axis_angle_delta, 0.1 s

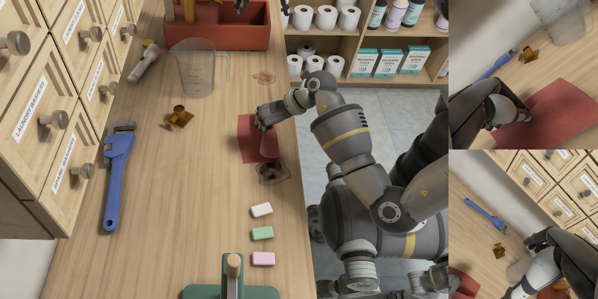R 545 -75 361, 0 0 -100, 100 0 0, 81, tips 13 -10 103, 18 89 104, 3 90 105, -11 90 102, -24 88 86. L 516 -28 50, 9 -8 -99, -99 -6 -8, 0, tips 12 -39 105, 13 -46 106, 5 -37 57, -8 -34 51, -18 -34 46. Camera 606 612 773, 2 -61 -79, -100 -3 0

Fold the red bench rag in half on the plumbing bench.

right position: 0.0 0.0 0.0
left position: 1.6 0.0 -1.0; rotation: -0.08 1.00 0.00 9.5; thumb: 0.4 -2.6 -1.2; index: 0.5 2.6 -1.3; middle: 0.0 0.0 -0.2; ring: 0.0 0.0 -0.2; little: 0.0 0.0 -0.2
